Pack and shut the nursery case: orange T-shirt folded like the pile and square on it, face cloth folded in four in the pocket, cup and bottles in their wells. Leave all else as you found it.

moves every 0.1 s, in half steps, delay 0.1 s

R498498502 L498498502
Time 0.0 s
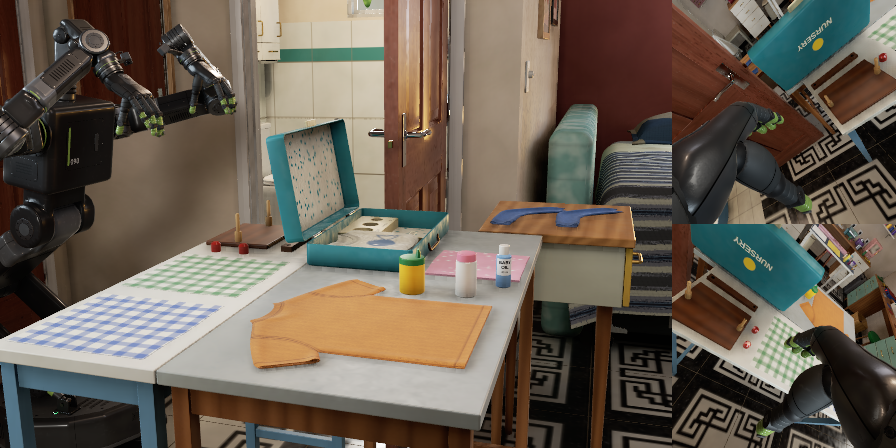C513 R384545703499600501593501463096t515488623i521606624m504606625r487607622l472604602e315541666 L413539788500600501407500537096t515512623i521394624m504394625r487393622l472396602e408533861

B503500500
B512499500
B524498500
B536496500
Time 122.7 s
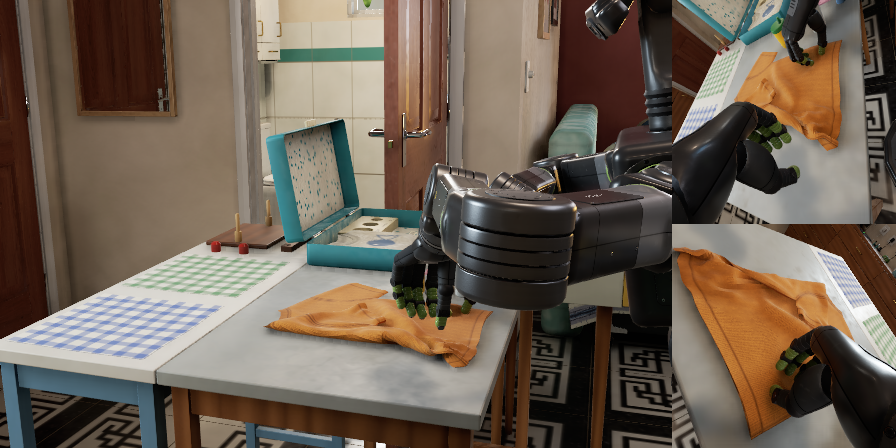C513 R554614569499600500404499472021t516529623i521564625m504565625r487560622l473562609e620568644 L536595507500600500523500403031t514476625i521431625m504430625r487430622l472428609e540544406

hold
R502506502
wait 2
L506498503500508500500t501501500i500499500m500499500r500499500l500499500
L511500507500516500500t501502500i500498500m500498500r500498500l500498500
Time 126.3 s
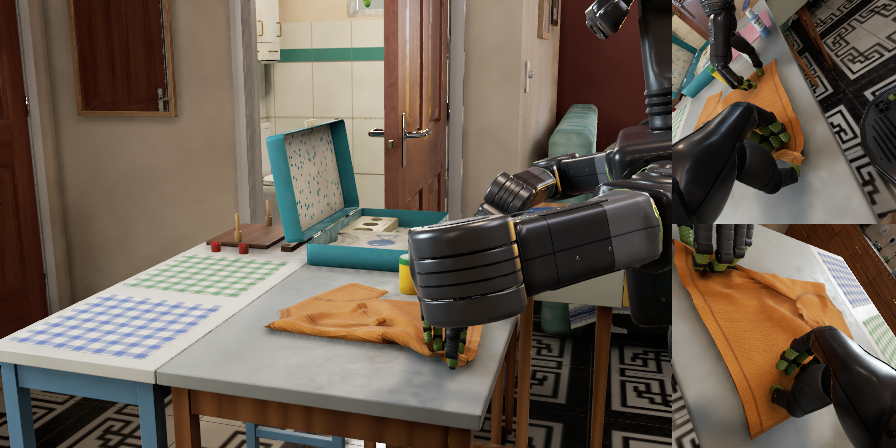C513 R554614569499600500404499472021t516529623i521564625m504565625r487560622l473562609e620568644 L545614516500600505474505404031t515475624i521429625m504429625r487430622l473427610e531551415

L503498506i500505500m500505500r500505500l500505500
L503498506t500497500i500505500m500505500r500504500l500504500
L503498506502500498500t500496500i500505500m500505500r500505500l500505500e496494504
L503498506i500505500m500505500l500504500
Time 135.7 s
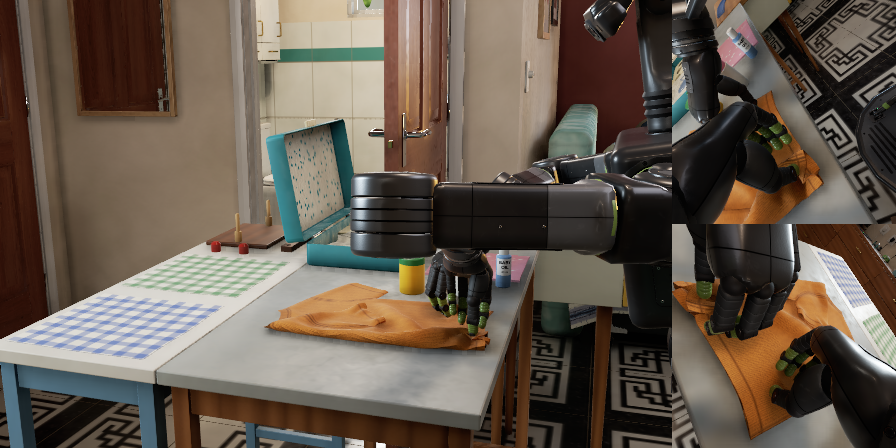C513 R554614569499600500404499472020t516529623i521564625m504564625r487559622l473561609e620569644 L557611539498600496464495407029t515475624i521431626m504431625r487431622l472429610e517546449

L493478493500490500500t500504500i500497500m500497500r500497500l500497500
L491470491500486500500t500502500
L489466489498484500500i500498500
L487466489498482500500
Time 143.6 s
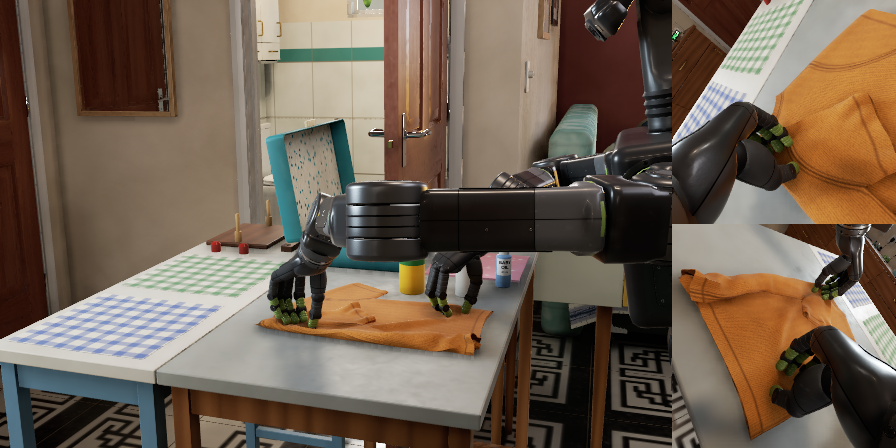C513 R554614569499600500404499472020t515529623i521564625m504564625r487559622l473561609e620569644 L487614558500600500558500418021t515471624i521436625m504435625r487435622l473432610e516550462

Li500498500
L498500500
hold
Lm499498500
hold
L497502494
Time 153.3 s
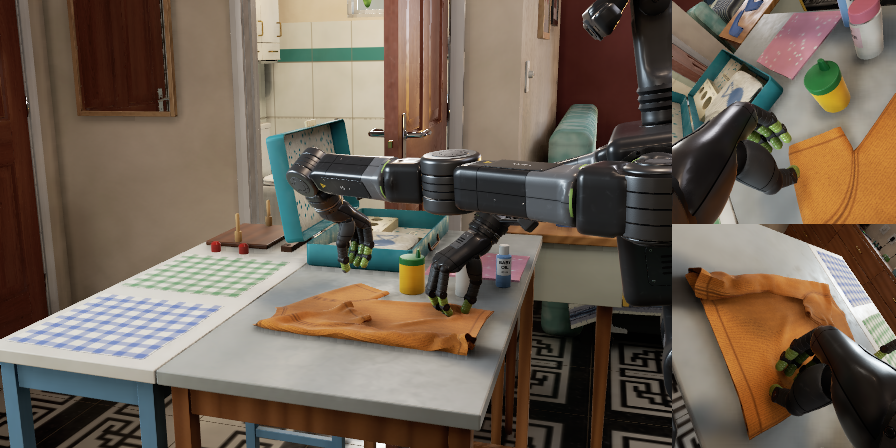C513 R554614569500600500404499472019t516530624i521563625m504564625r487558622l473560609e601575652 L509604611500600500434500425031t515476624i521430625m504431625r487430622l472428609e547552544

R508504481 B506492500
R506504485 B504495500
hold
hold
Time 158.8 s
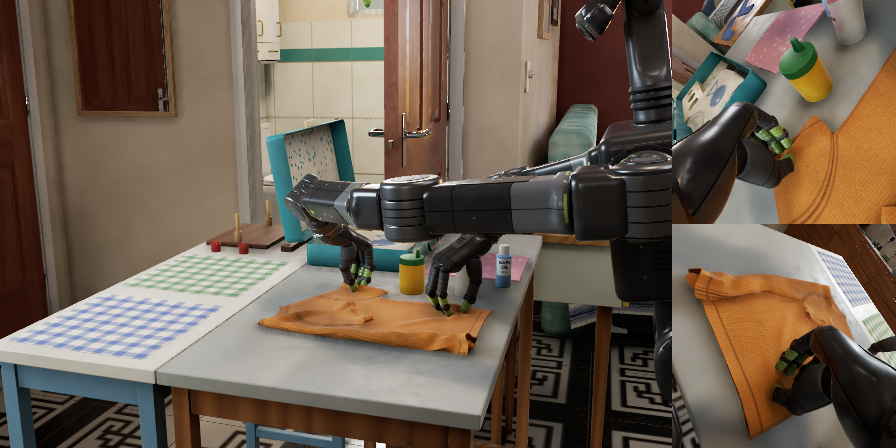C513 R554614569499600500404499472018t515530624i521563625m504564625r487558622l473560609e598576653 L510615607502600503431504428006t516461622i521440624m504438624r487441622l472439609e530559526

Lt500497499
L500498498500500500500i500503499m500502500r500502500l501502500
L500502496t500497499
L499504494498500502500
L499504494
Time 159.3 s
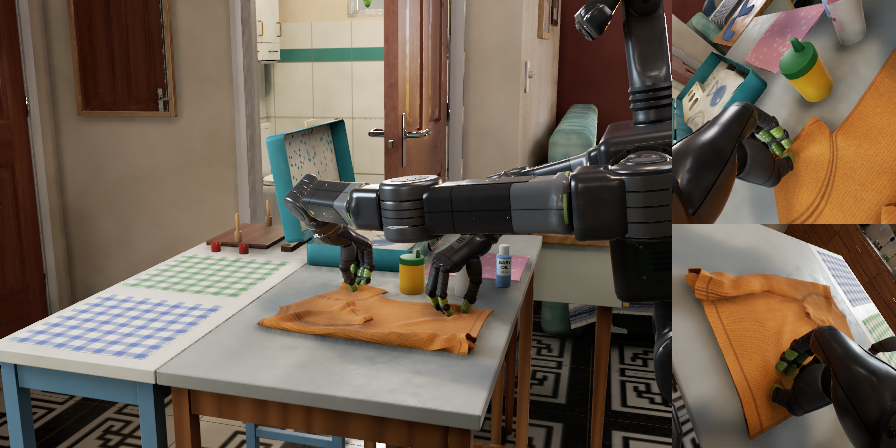C513 R554614569500600500404499472018t515530624i521563625m504564625r487558622l473560609e598576653 L510615607502600503431504428003t516460622i521441624m504441624r487443622l473441609e530559526

hold
Li500502500m500501500
R502506500 Lt501497499
hold
Lr500501500l500501500
R502504500 Li500503499m500501500
L499502494
hold
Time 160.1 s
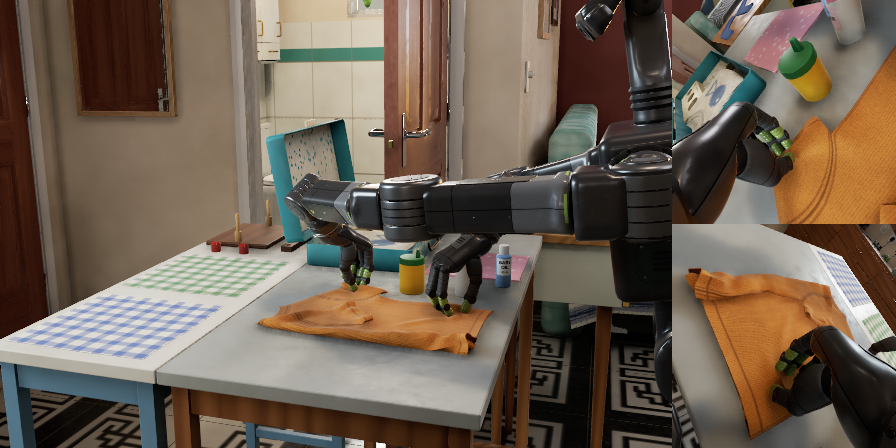C513 R554614569499600500404499472018t515530624i521563625m504564625r487558622l473560609e598576653 L510615606501600503431503428002t516459622i521443624m504442624r487444622l473442609e530559525

Li500502500
hold
hold
Lt500496499m500501500
Li500503499r500501500l500501500
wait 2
L500492496500500500500
L497482494502498498500
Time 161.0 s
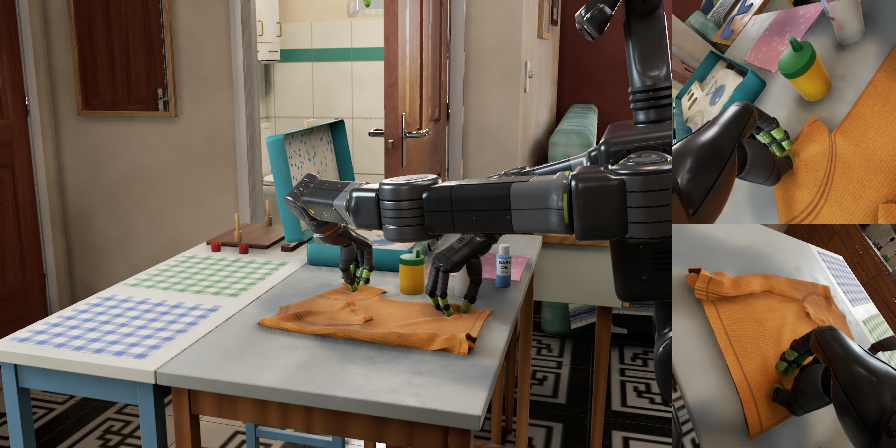C513 R554614569499600500404499472018t515530624i521563625m504564625r487558622l473560609e598576653 L510614606501600503431503428001t515459622i521443624m504442624r487445622l473443609e530559525

L495472493504494496500
L495468491504494496500m500501500
L495466491504492496500
L495466489506492495500
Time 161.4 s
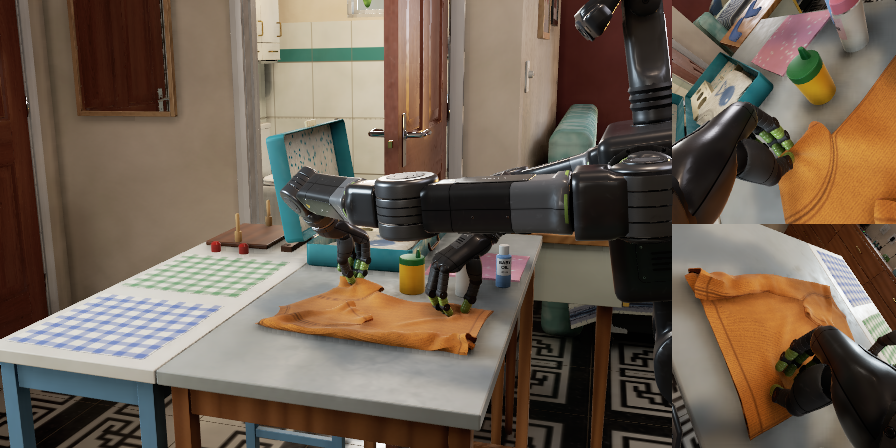C513 R554614569499600500404499472018t515530624i521563625m504564625r487558622l473560609e598576653 L509609605504600505434506425001t515459622i521443624m504442624r487445622l473443609e528557521

L492468485506490495500
L492470479506490495500
L491474477506490495500
L489476475506490495500
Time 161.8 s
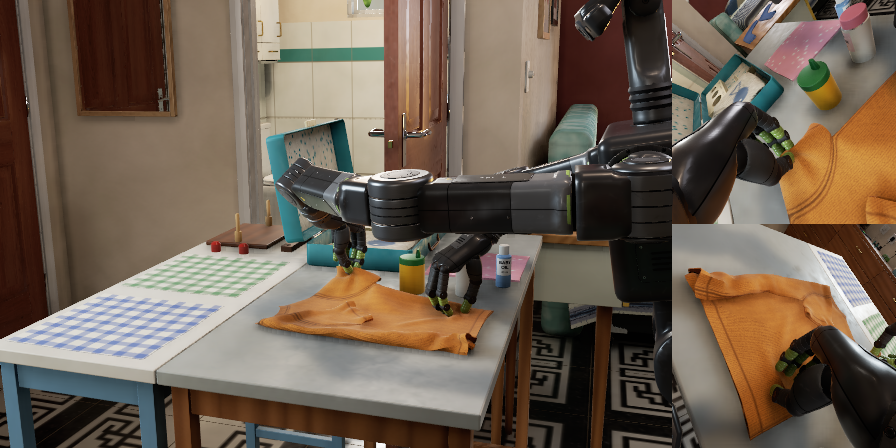C513 R554614569499600500404499472018t515530624i521563625m504564625r487558622l473560609e598576653 L507604602506599508439511422001t515459622i521443624m504442625r487445622l473443609e526556516

L489480473506490497500e487492457
L491482473506490497500e487492457
L493484475506490495500
L494488479506492495500
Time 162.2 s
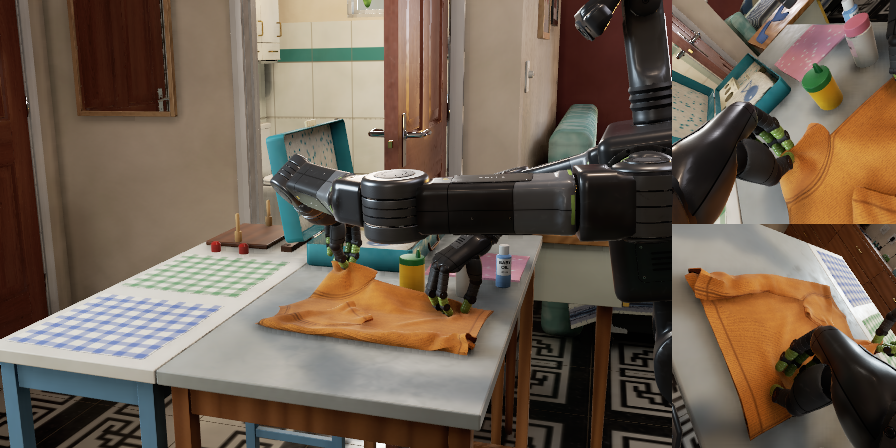C513 R554614569500600500404499472018t515530624i521563625m504564625r487558622l473560609e598576653 L505600597508599513446516418001t515459622i521443624m504442625r487445622l473443609e522555505

L494492487
hold
hold
hold
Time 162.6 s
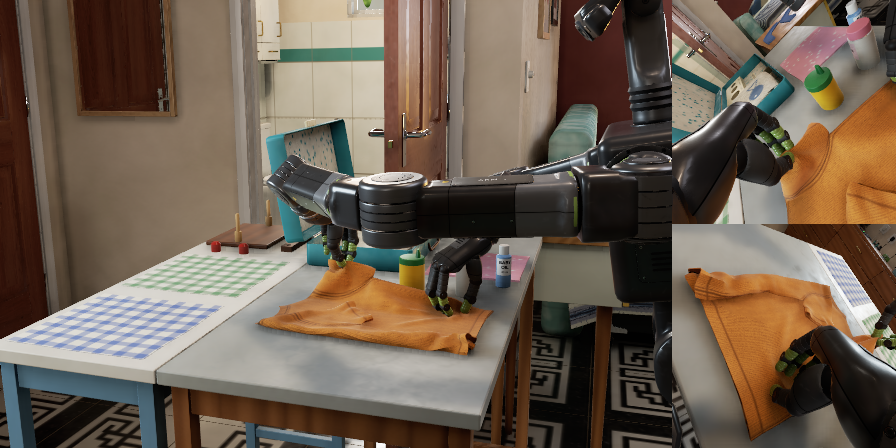C513 R554614569500600500404499472018t515530624i521563625m504564625r487558622l473560609e598576653 L504599595509598515447518417001t515458622i521443624m504442625r487445622l473443609e522555503

hold
R502492498 L502494498500498500500
R502480498500498498500t500498501i500501501r500502500l500502500 L502490496500496500500
R502470496500496498500t500495501i500506501m500505501r500509500l500509501 L499488492
R502468496502496500500t500497500i500504500m500504500r500509500l500509500 L499488488502496500500
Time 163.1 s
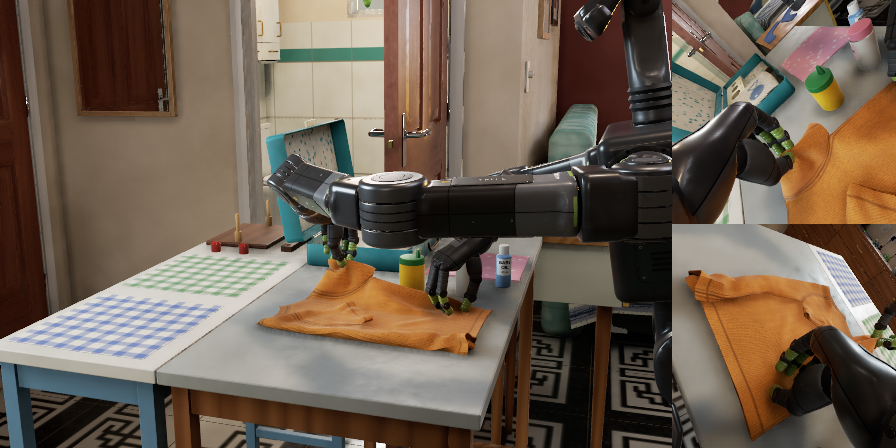C513 R554612569500600500404500471020t515529624i521563626m504564625r487559622l472561609e597574653 L504598595509598515449517416001t515458622i521443624m504442625r487445622l473443609e521554501

R501470494502496500500t500493500i500508500m500508500r500512500l500510500 L498490486504494500500
R501476494500496500500t500499500i500501500m500501500r500504500l500503500 L498492484504492500500
R499482492500494500500t500495500i500506500m500505500r500506500l500506500 L498496482502492498500
R499486490500494500500t500498500i500502500m500501500r500502500l500503500 L498496482502492498500
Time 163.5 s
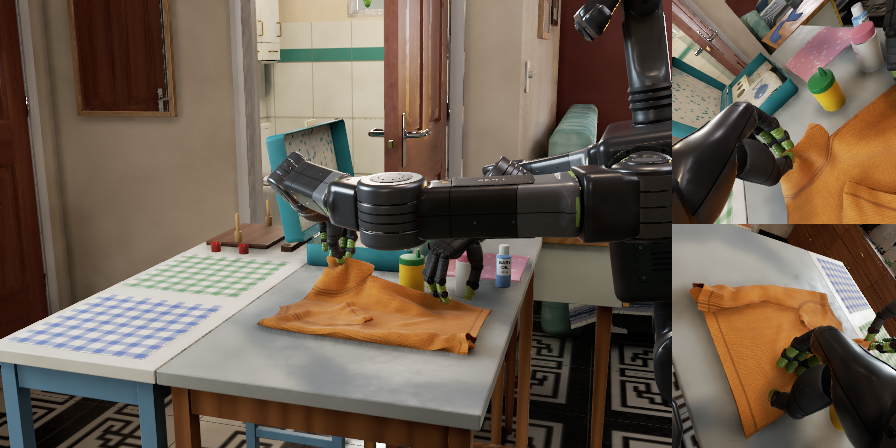C513 R554607568501600500405501468031t515524624i521570626m504570625r487570622l472571609e595571653 L503597592508598517452519414001t515458622i521443624m504442625r487445622l473443609e521554496

R499486488500492500500t500494500i500507500m500506500r500507500l500507500 L496498478504492498500
R498488484500492500500t500498500i500501500m500502500r500502500l500502500 L493500475506490497500
R496488480500490500500t500494500i500506500m500507500r500506500l500506500 L490500469506488497500
R496490478500488500500t500498500i500501500m500502500r500501500l500501500 L490500467506488497500e499502454
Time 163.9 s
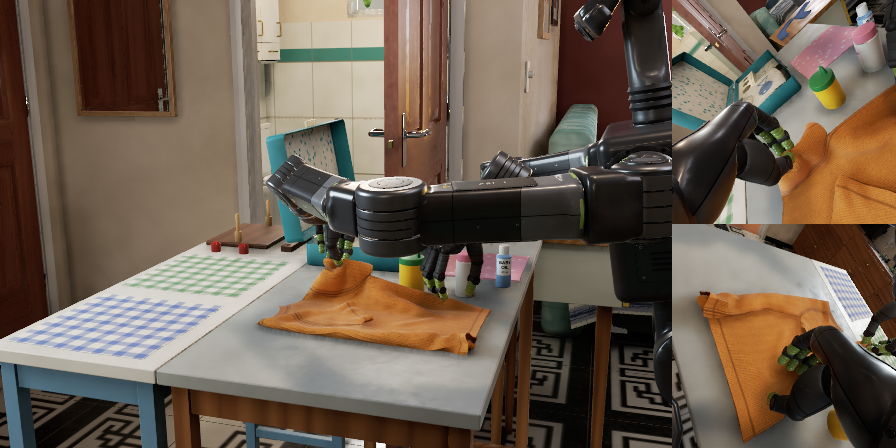C513 R554605566501600500407501463040t515520624i521574626m504574625r487575622l472577609e592570651 L502597588509597520458522412001t515458622i521443624m504442625r487445622l473443609e520556489

R495490476500488500500t500493500i500507500m500507500r500506500l500507500 L488498463508486497500e500502452
R495490474500488500500t500498500i500501500m500501500r500501500l500501500 L488500463508484497500
R495488472500488500500t500493500i500507500m500506500r500507500l500506500 L488500465508486497500
R495494472500488500500t500498500i500501500m500501500r500502500l500501500 L490502467508486497500
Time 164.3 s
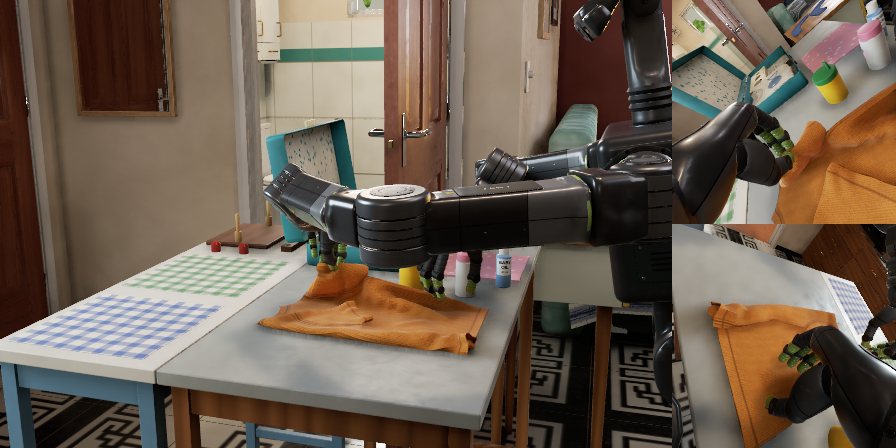C513 R552603561501600500410501456050t515515624i521579626m504580625r487580622l472582610e590569649 L499597582509596525467527410001t515458622i521443624m504442625r487445622l473443609e521556481

R495494474500488500500t500493500i500507500m500507500r500507500l500507500 L490502469508486497500
R495494476500488500500t500498500i500502500m500502500r500501500l500501500 L490506469508486499500
R496496478500488500500t500494500i500506500m500506500r500506500l501505499 L488512469508488499500
R498498480500490500500t501498500i500502500m500502500r500502500l501501500 L488516469508488499500
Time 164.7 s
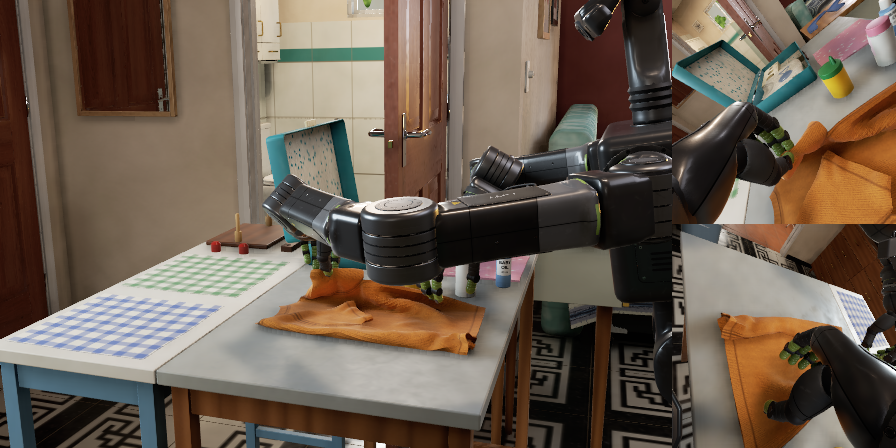C513 R551602556501600501414501449060t514509624i521584626m504585625r487585622l472588610e586568646 L497598576507595532476532408001t515458622i521443624m504442625r487445622l473443609e522559472

R498500484500490500500t501495500i500505500m500505500r500505500l500506498 L491518471508488499500
R498500486498490500500t500497500i500502500m500502500 L493518475508488499500
R499502488498490502500t500496500i500503500m500503500r500504500l500504499 L495518476506488499500e510510469
R499502488500492500500t500497500i500503500m500503500l500503499 L495518476506488499500e511508471
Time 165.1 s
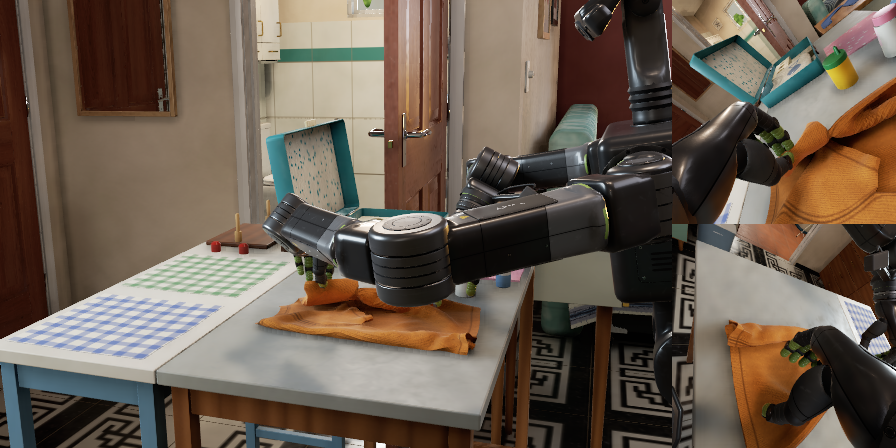C513 R550602553501600501418501443069t515505624i521589626m504589625r487589622l473590609e584568644 L494601570505593537484538409000t515458622i521443624m504442625r487445622l473443609e524563464

R501502488500490500500r500502500 L496514478506490499500
R500502486500490500500t500498500i500502500m500503500r500502500l500502499 L496512480506490499500
R500504486500490500500 L496512482506490499500
R497504488500492500500t500498500i500502500r500502500 L496512484506490499500
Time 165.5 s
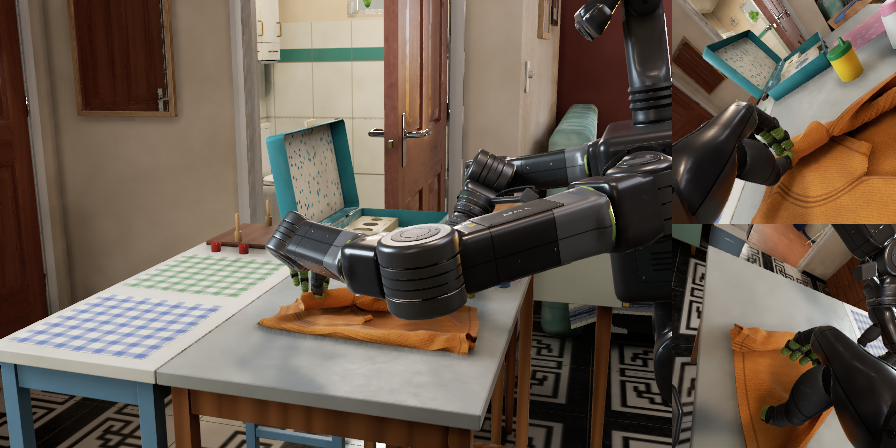C513 R550603550501600501423501436075t515502624i521591626m504592625r487592622l473593608e582568642 L493605565502591542492542410000t515458622i521443624m504442625r487445622l473443609e527565457

R497506490500492502500 L494514485504492500500
R499506490500492502500m500501500l499503499 L497512488504492500500
R499508492500492500500 L499512490504492500500
R499508494498492500500 L499510492504492502500
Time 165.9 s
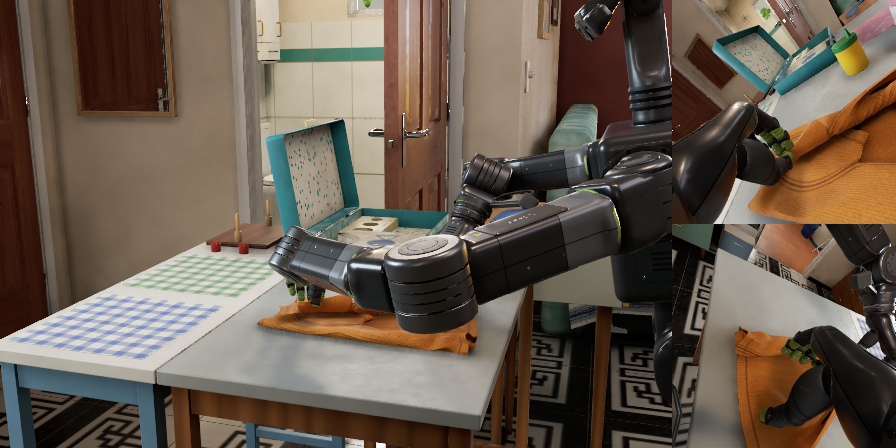C513 R549604548500600501426501433077t515501624i521593626m504593625r487594622l473592608e582569641 L492608563501589545497545411000t515458622i521443624m504442625r487445622l473443609e529567455

L499506494
R502500500500498500500
L502496502500500500500
R502498500 L502498502
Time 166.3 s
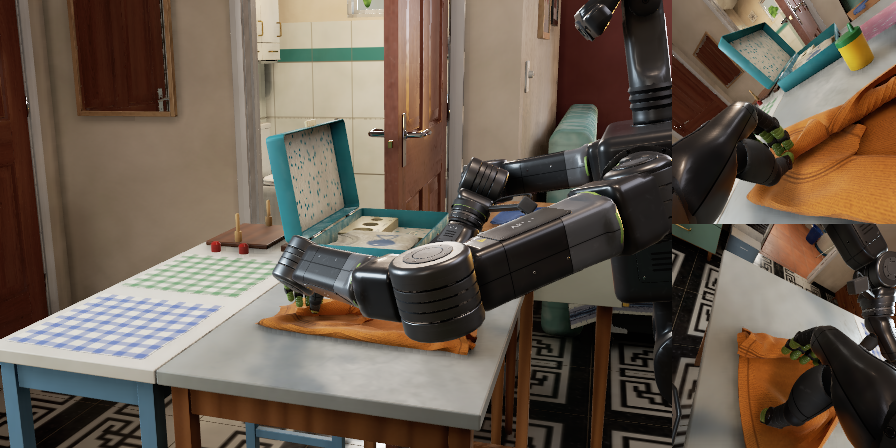C513 R548606547501600501429501430078t515501624i521593626m504593625r487594622l472595607e582569640 L491609561498589546500546411000t515458622i521443624m504442625r487445622l473443609e530568453

hold
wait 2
L504496504
hold
hold
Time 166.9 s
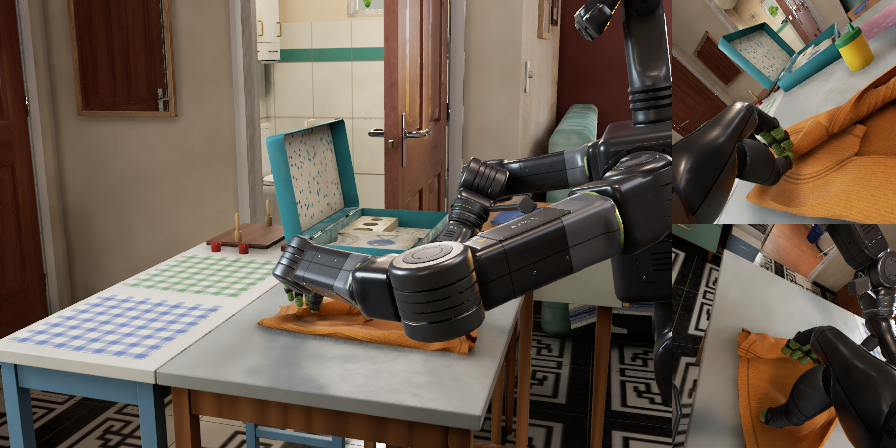C513 R548606547501600501429501430078t515501624i521593626m504593625r487594622l472595607e582569640 L491609562499589546500546411000t515458622i521443624m504442625r487445622l473443609e530568453

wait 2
L502500496502498500500
L499504492502496500500
L499506488500494500500
L499504490500496500500
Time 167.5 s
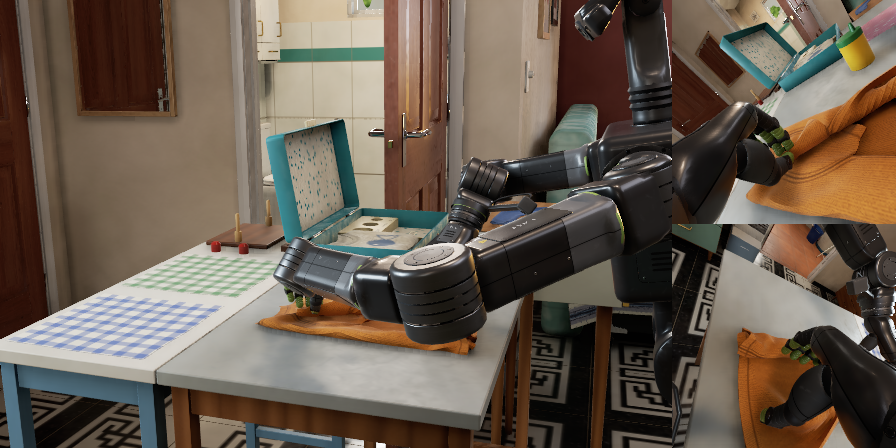C513 R548606547501600501429501430078t515501624i521593626m504593625r487594622l472595607e582569640 L491610561498588547502547412000t515458622i521443624m504442625r487445622l473443609e531569452

L499502490500496500500
L501502490
L501498490500498500500
L499498490
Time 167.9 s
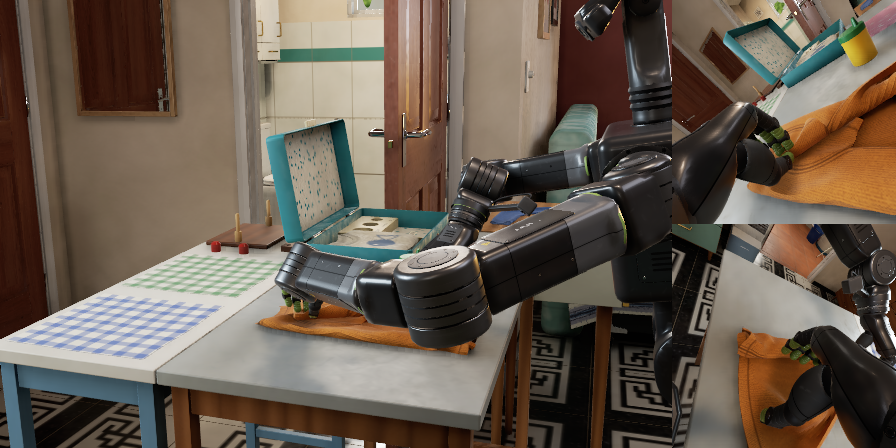C513 R548606547501600501429501430078t515501624i521593626m504593625r487594622l472595607e582569640 L490611558497588547504547412000t515458622i521443624m504442625r487445622l473443609e532569450

L499496490496498500500
L501496490490500499500
L501492492482500500500t501500500i499501500m500499500r500498500l500498500
L501492492478500499500t500506502i500497501m500497501r500494500l500494500e485454512
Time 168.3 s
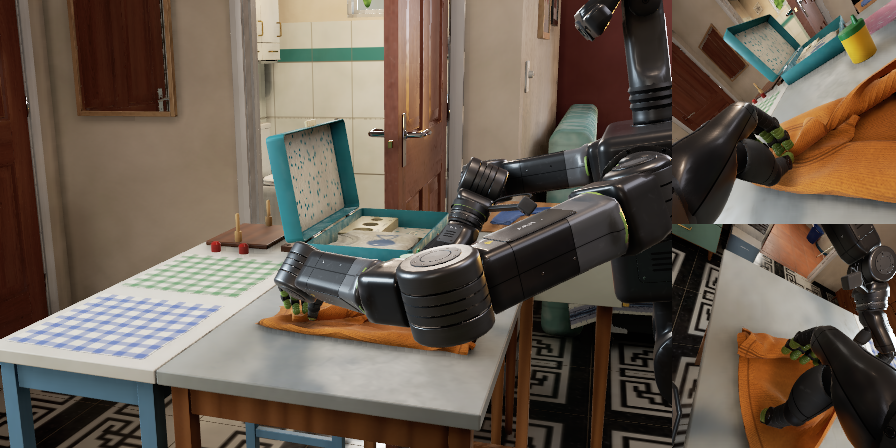C513 R548606546501600501429501430078t515501624i521593626m504593625r487594622l472595607e582569640 L490611556497590543505543410000t515458622i521443624m504442625r487445622l473443609e531566449

L501490492474500499500t500515503i500490501m500491501r500491499l500489500
L501490490473500497500t500510502i500494501m500496500r500493500l500493500
L501492490472500499500t500511501i500492500m500493500r500491500l500492500
L500494486470500499500t500502500i500499500m500499500r500497501l500498500
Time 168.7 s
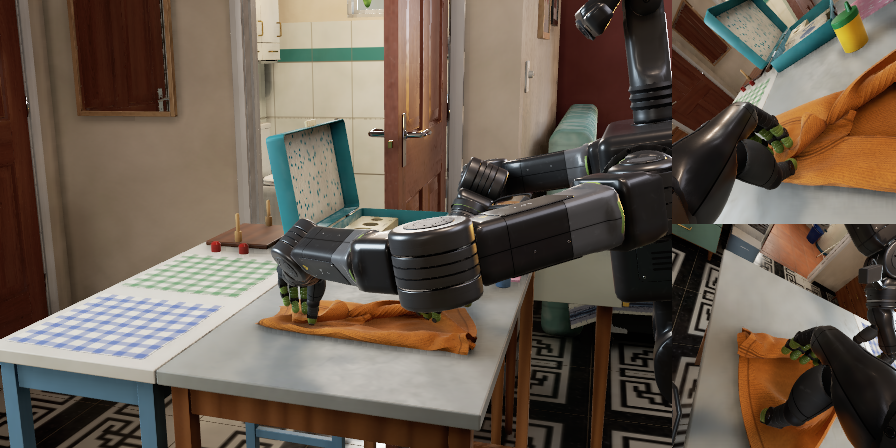C513 R549606547501600501429501430078t515501624i521593626m504593625r487594622l472595607e582569640 L490610553499596527505527404019t515470624i521436625m504436625r487437621l473434609e528557452

L501494488470500499500t500507500i500494500m500493500r500493500l500493500
L499494488470500497500t500502500i500498500m500498500r500498500l500498500
L499492490476500499500t500507500i500493500m500493500r500493500l500493500
L501490490482500500500t500507500i500494500m500494500r500493500l500494500
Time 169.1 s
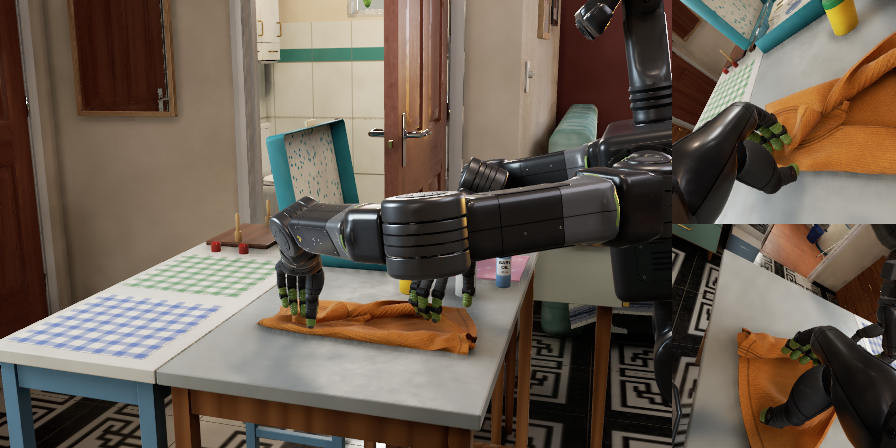C513 R548606547501600501429501430078t515501624i521593626m504593625r487594622l472595607e582569640 L489610550500600506505506400029t515475624i521431625m504431625r487431622l473429609e526550457

L503486492i500494500r500494500
L505482493496500500500m500497500
L506476495
L506466497
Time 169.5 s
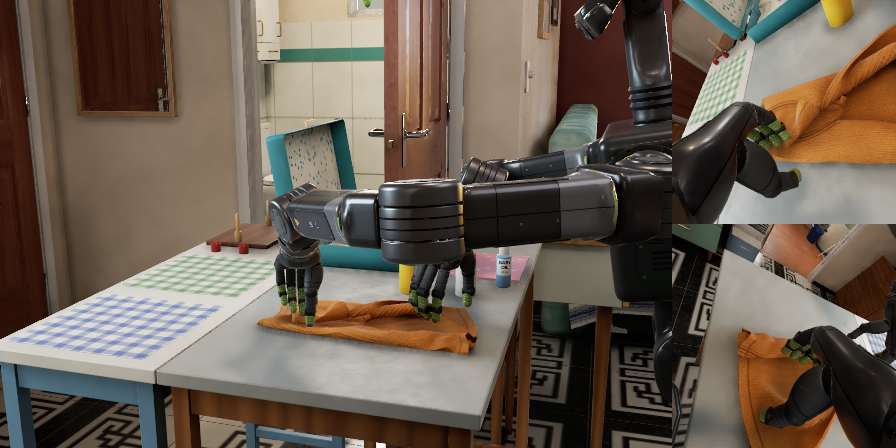C513 R548606546501600501429501430078t515501624i521593626m504593625r487594622l472595607e582569640 L489607548499600500506500400041t515481624i521425625m504425625r487424622l473423609e526548457

L506458499e502478498
L506454499
L506448499
L508448499
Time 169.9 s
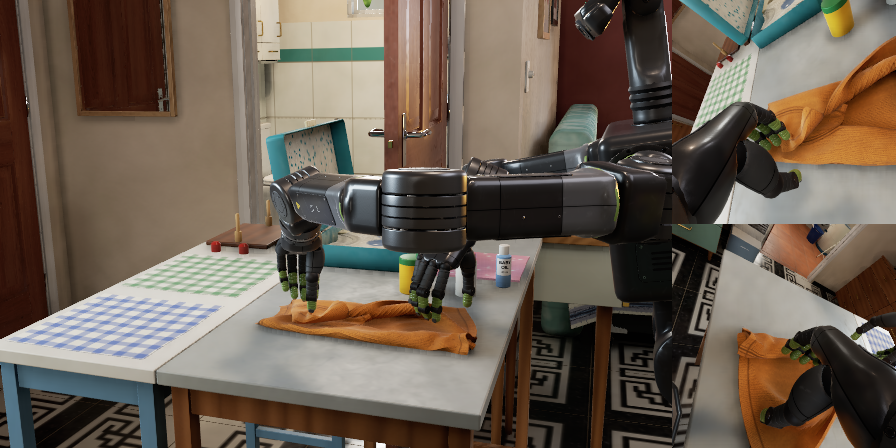C513 R549606547501600501429501430078t515501624i521593626m504593625r487594622l472595607e582569640 L490599547499600500505500400042t515482624i521425625m504425625r487424622l473423609e527544456

L508464499
hold
L502496502
hold
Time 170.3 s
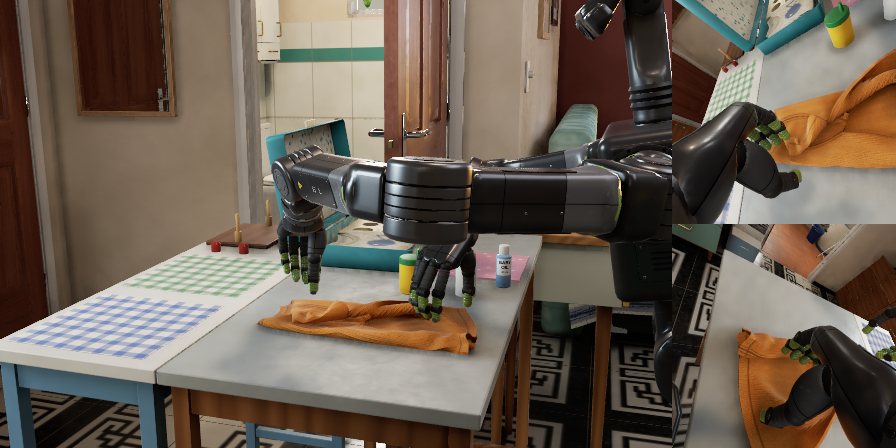C513 R549606547501600501429501430078t515501624i521593626m504593625r487594622l472595607e582569640 L491594547499600500506500400042t515482624i521425625m504425625r487424622l473423609e527542455

hold
R504484504t500501500i500502500r500498500l500499501 L513494507
R507470505500502500500t500505500i500499500m500498500r500496500l500497501 L524490513500498500500t500499500i500501500r500501500
R509458509500504500500t500502500i500500499r500499500l500498501 L532488518498496500500
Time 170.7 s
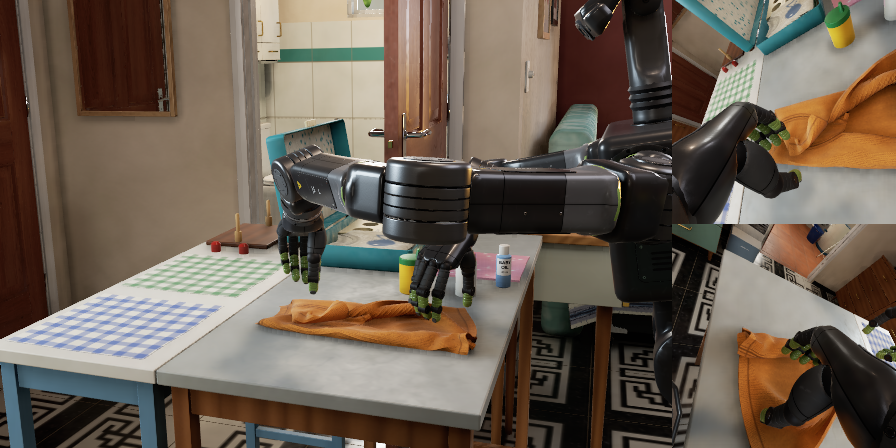C513 R549605547501600501429501430078t515501624i521594626m504593625r487593622l472594607e582569640 L491593547500600500505500400042t515482624i521425625m504425625r487424622l473423609e527542455

R511456511500504500500t500505500i500497499m500495500r500496500l500496501 L537490520i500499500
R512454515498506500500i500497500m500495500 L539492520498496500500i500501500m500501500
R512454519498506500500t500504500i500494500m500495500r500496500l500496501 L539492522496496500500i500499500m500500501l500501500e499480510
R514454520500508500500t500503500i500494500m500496500r500496500 L543494525496496500500t501495500i500503500m500501500e498476514
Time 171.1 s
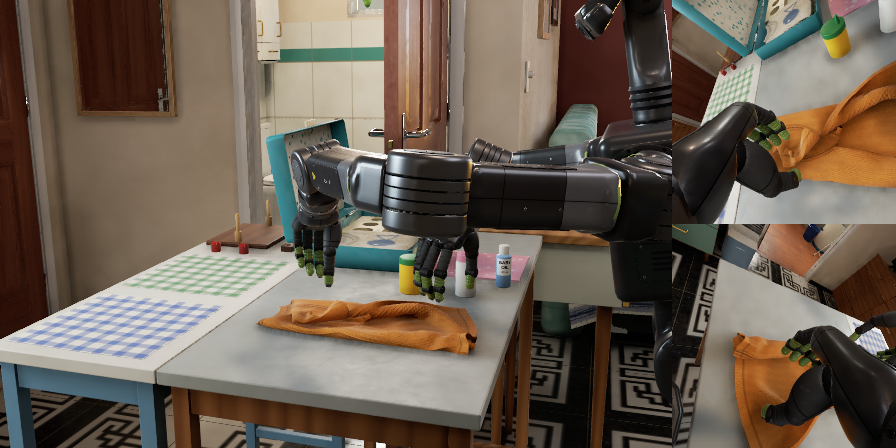C513 R550596549501600500426501433069t515506624i521591625m504588625r487588622l472589609e582563643 L499592552500600499508499400040t515481624i521425625m504425625r487425622l473423609e527539456

R515456522500508500500t500504500m500495500r500495500l500496500 L545494527496496500500t500499500i500501500m500501500r500501500
R519460528500510500500t500501500i500499500m500499500 L545500527494496499500t500497500i500502500m500502499
R520456536500510500500t500505500i500497500m500499500r500495500l500496500 L544496529494496499500t500501500i500499500m500501500r500501500l500501500
R525456545500512500500t500501500m500498500r500498500 L546498531494496499500i500501500m500501500r500501500
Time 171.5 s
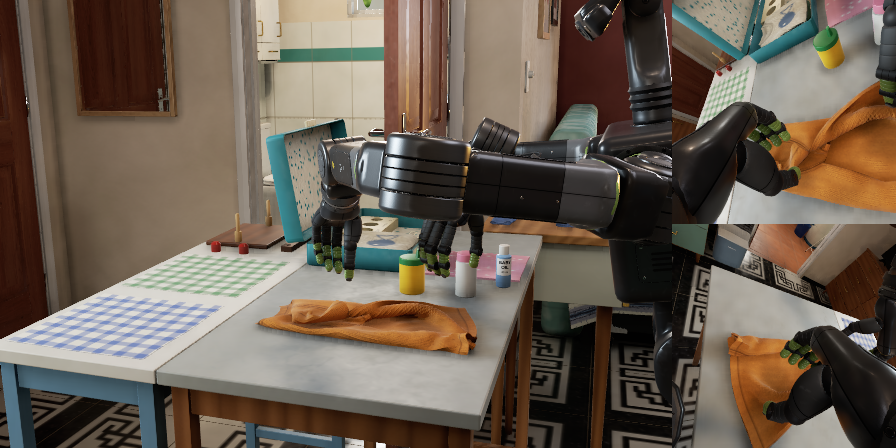C513 R553587554501600500422501437061t515509624i521586625m504584625r487584622l472585609e585557647 L507591557500600495511495401036t515478624i521427625m504427625r487426622l472424609e526535460

R526456553500514500500t500504500i500495500m500495500r500496500l500496500 L546496531494496501500i500499500m500499500r500501500l500501500
R529458559500516500500t500504500i500495500m500495500 L546496533494496501500t500496500i500502500m500501500l500501500
R532458565502518500500i500495500m500495500r500496500l500496500 L546500533492498499500t500499500m500502500r500502500l500501500
R536462568502518500500t500504500i500495500m500496500 L548504535490498497500t500497500m500501500l500501500e494476549
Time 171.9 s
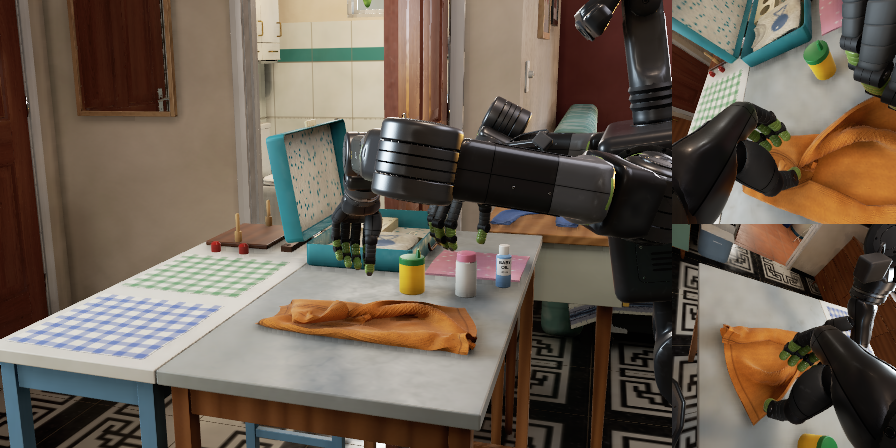C513 R558579565500600500416500446052t515513624i521580625m504580625r487579622l472581609e593552655 L516591563500600491514491401035t515477624i521427625m504427625r487427622l472425609e525532467

R538468568500516498500t500502500i500499500m500499500r500497500l500497500 L550508536490496497500t500494499i500504500m500503500l500502500
R538472566500516498500t500507500i500497500m500498500 L550512536488496499500t500499500i500501500m500501500r500501500
R532474565500514500500t500503500m500498500l500499500 L545514537488498499500t500496499i500502499m500502499r500501500
R527478559502512500500t500503500 L538516532488498497500t500503500i500499500m500501500
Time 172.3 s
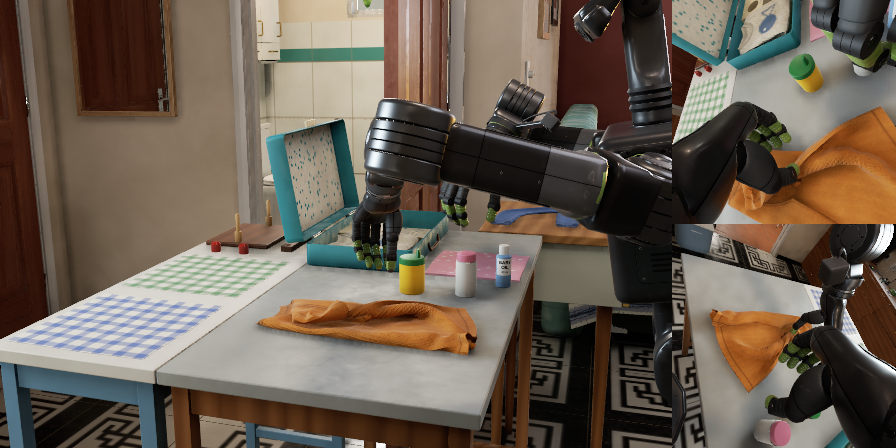C513 R565573579501600500410500456044t515518625i521577625m504577625r487576622l472578609e607549664 L526593570502599483516483403029t515474624i521430625m504429625r487429622l472427609e524528479

R524484556502510500500t500499500 L529518525488498497500
R522486550500508500500 L520518516488498497500t500503501i500500501
R522488548500506498500 L511520509490500497500
R519492544500506498500 L505522506490500499500
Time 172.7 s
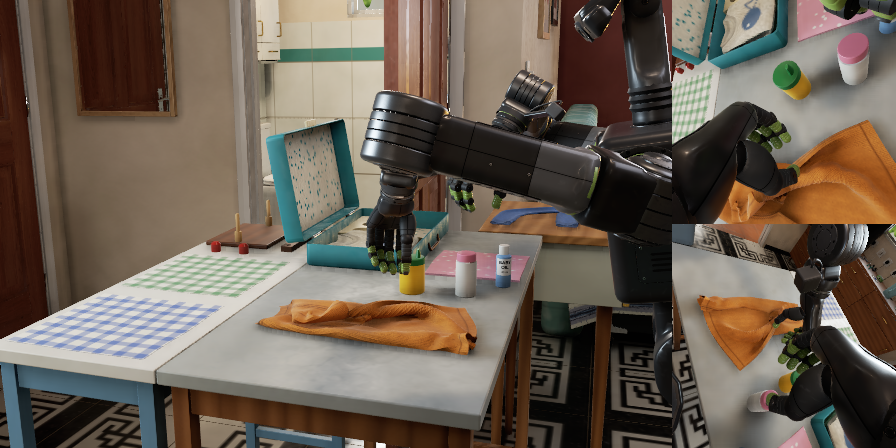C513 R570570590500600500407500462042t515518625i521575625m504575625r487576622l472578609e621549669 L531597575504597474517474405031t515476624i521430625m504430625r487429622l472427609e523528488

R517494540502506500500 L500522502490500499500
R516496538 L500522500492500499500
R514494537500504500500 L500524498492500499500e500504520
R514496533500504500500 L500526498492500499500
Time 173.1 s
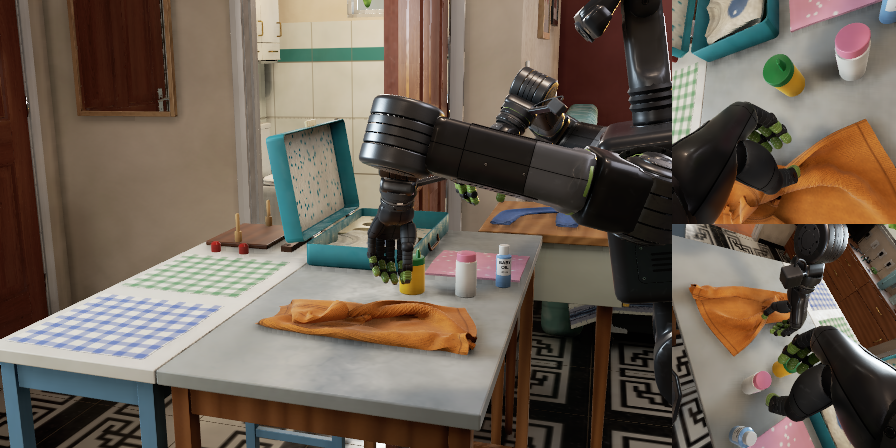C513 R573569598501600500406501465042t515518625i521575625m504575625r487576622l472578609e630550671 L531601575505595468516468407031t515476625i521430626m504430625r487429622l472427609e523529492

R514498531500504500500 L500524500492500499500
R513498527 L500526498494500499500
R511496525500502500500 L500524498494500499500
R510494521 L500524498494500499500
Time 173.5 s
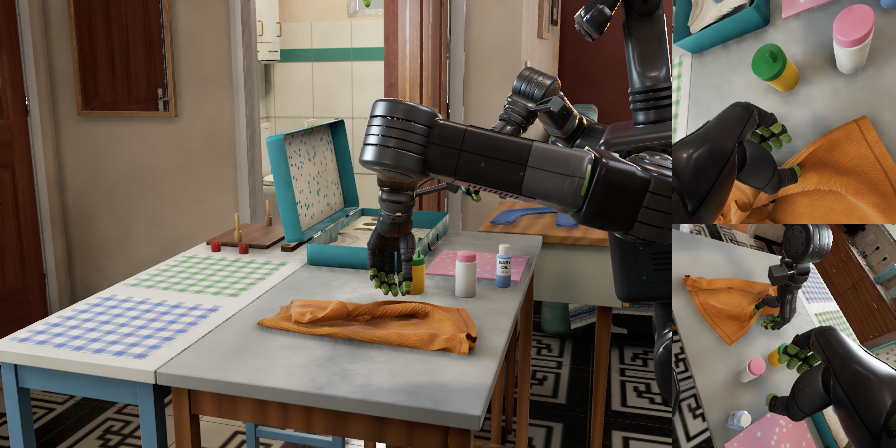C513 R576569605501600500406501467042t515518625i521575625m504575625r487576622l472578609e640550673 L531607575506593463516463409031t515476625i521430626m504430625r487429622l472427609e523531496

R508496519 L502518500
R505496511 L502510500498500500500
hold
hold
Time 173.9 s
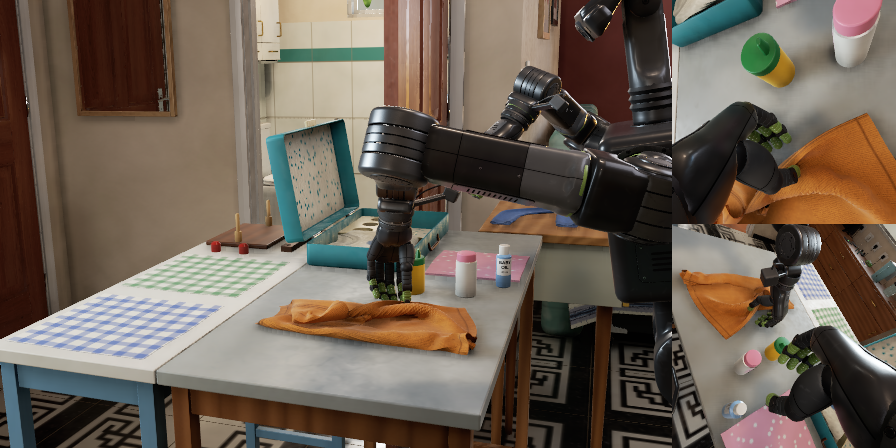C513 R577568609501600500405501468042t515518625i521575625m504575625r487576622l472578609e647550673 L531611575507591460516460410031t515476625i521430626m504430625r487429622l472427609e523533498

L500498498
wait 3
R502498496 L500498496
L499498494
hold
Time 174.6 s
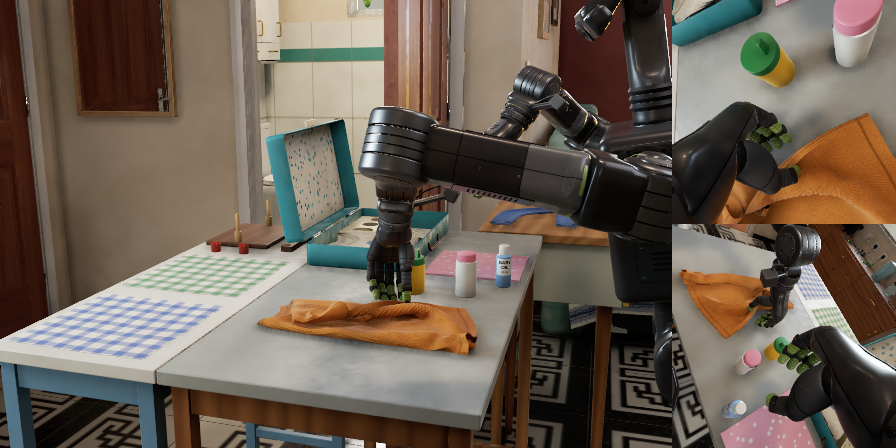C513 R577568609501600500405501468042t515518625i521575625m504575625r487576622l472578609e647550673 L531611575507591460516459410031t515476625i521430626m504430625r487429622l472427609e523533498

hold
hold
L502498496496500498500t500502500i500498500m500498500r500498500l500499500
L501496494492500499500
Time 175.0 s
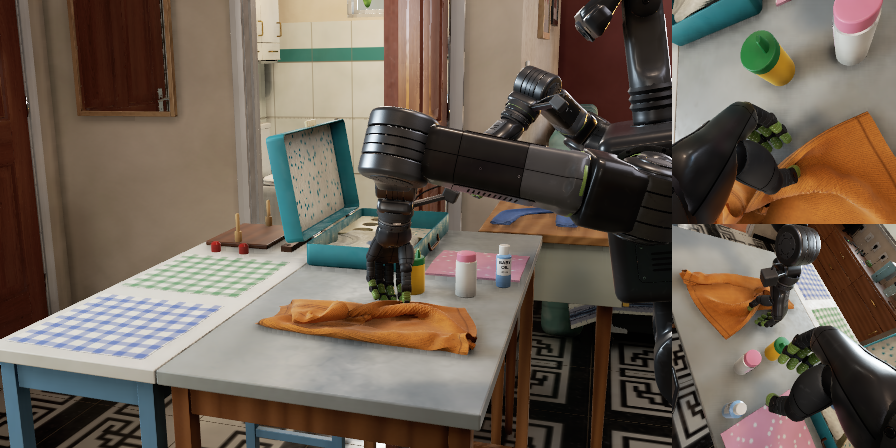C513 R577568609501600500405501468042t515518625i521575625m504575625r487576622l472578609e647550673 L531611575507591459516459410031t515476625i521430626m504430625r487429622l472427609e523533498

L501496492490500499500t500504500i500496500m500496500r500496500l500496500
L503496492490500499500t500502500i500498500m500498500r500499500l500498500
L505498489490500497500t500504500i500496500m500496500r500496500l500496500
L507498487492500497500t500502500i500498500m500499500r500499500l500499500
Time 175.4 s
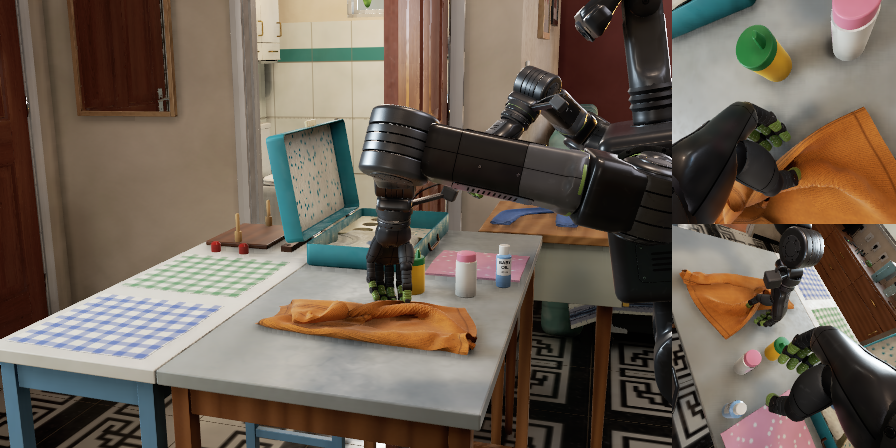C513 R577568609501600500405501468042t515518625i521575625m504575625r487576622l472578609e647550673 L531611573508588453515452414038t515480625i521427626m504426625r487426622l472424609e523533500

L506498483494500499500t500504500i500496500m500497500r500496500l500497500
L508498481496500500500t500502500i500499500r500499500
L511496477t500503500i500498500m500497500r500497500l500497500
L515496476498500500500e501488488
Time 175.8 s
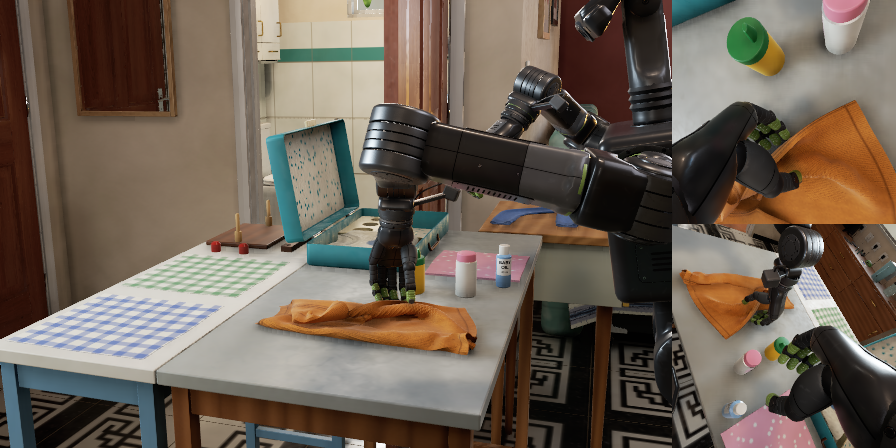C513 R577568609501600500405501468042t515518625i521575625m504575625r487576622l472578609e647550673 L533611570509586450515449415044t515483625i521424626m504423625r487423622l472421610e523532499

Re500494500 L518496480e501490492
L519498488e502492496
L519498494500502500500e502496500
L520500496500504500500e502496504
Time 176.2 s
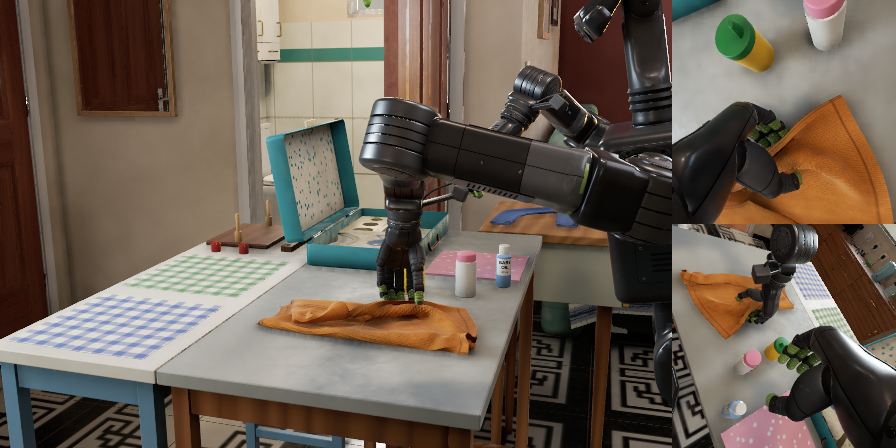C513 R577568609501600500405501468042t515518625i521575625m504575625r487576622l472578609e647550673 L536610567508586449515448416047t515484625i521423626m504422625r487422622l472420610e523530498

L522500501500504498500
L523498503500504498500
L521494506500504500500
L517494506500504500500
